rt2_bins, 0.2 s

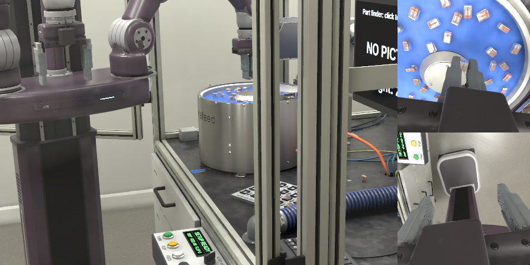R 335 -93 403, 0 0 -100, 0 -100 0, 94. L -29 636 267, 0 1 -100, 9 100 1, 12. Base. Camera 1789 -535 673, -85 46 -27, 48 88 -4

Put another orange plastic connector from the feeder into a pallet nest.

0 128 128 128 128 128 128 0 155 116 138 127 129 121 231 128 128 128
